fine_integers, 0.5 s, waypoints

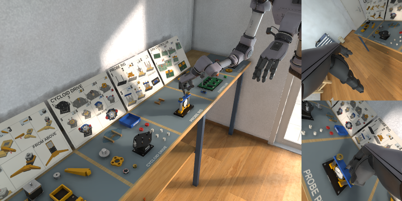R 463 -394 136, 0 0 -100, 71 -71 0, 0, tips 21 44 80, 20 47 125, 5 43 74, -11 40 66, -27 37 60. L 510 96 453, 0 0 -100, -100 0 0, 96, tips 15 12 123, 26 -105 124, 5 -106 125, -16 -106 122, -40 -102 103. Base. Camera 1461 536 911, -52 -67 -52, -78 63 -3
46309,-39410,13577,29022,12024,-32,0,2121,4370,8035,2041,4722,12457,500,4338,7445,-1132,4032,6605,-2699,3742,5994,50958,9601,45304,-22225,22155,49,9600,1502,1197,12309,2592,-10542,12444,500,-10618,12530,-1611,-10632,12169,-3972,-10202,10319,0,0,0

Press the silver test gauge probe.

46321,-39419,14749,29022,12023,-34,0,2054,4408,8029,2034,4839,12530,500,4373,7387,-1126,4045,6570,-2692,3743,5985,50954,9606,45304,-22225,22155,50,9600,1500,1194,12310,2592,-10540,12445,500,-10616,12531,-1611,-10632,12169,-3972,-10201,10319,-10,8,-1
